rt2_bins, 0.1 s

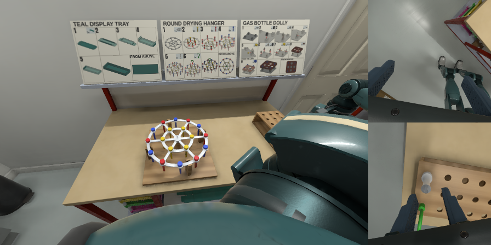R 47 -720 1019, 0 0 -100, 99 -14 0, 39. L 406 398 1162, 0 0 -100, 0 -100 0, 110. Base. Head -37 42. Camera 96 -51 1412, 59 -45 -67, -61 -79 0

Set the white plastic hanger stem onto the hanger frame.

0 128 129 124 128 128 128 164 128 128 128 128 128 128 0 128 128 128 128 128
